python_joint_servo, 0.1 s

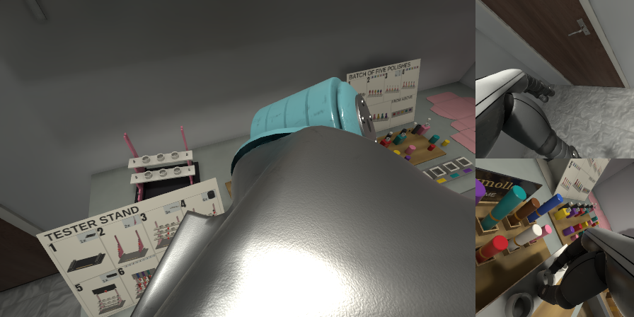R joints -37 -2 61 103 -6 -74 63, -98 -583 98, -18 9 -98, -48 -88 1, 11, tips 15 29 124, 16 64 125, 7 44 63. L joints 75 43 -36 119 61 -115 51, 443 236 552, 0 0 -100, -100 0 0, 96, tips 15 12 123, 21 -106 124, 4 -106 125. Torso joints 497. Base. Head -71 50. Camera 47 -73 750, 21 -61 -76, -95 -32 0
right.servo_j([-0.645, -0.027, 1.068, 1.799, -0.111, -1.285, 1.096])
right.gripper.move(0.011)
right.move_thumb(0.015, 0.029, 0.124)
right.move_index(0.016, 0.064, 0.125)
right.move_middle(0.007, 0.044, 0.063)
left.servo_j([1.303, 0.755, -0.620, 2.079, 1.068, -2.010, 0.891])
left.gripper.move(0.096)
left.move_thumb(0.015, 0.012, 0.123)
left.move_index(0.021, -0.106, 0.124)
left.move_middle(0.004, -0.106, 0.125)
torso.move(0.497)
base.move(0.000, 0.000, 0.000)
head.move(-1.240, 0.864)

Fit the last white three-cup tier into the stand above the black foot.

right.servo_j([-0.745, -0.024, 1.003, 1.962, -0.051, -1.331, 1.063])
right.gripper.move(0.000)
right.move_thumb(0.016, 0.044, 0.119)
right.move_index(0.018, 0.049, 0.120)
right.move_middle(0.007, 0.045, 0.063)
left.servo_j([1.304, 0.753, -0.622, 2.076, 1.067, -2.010, 0.890])
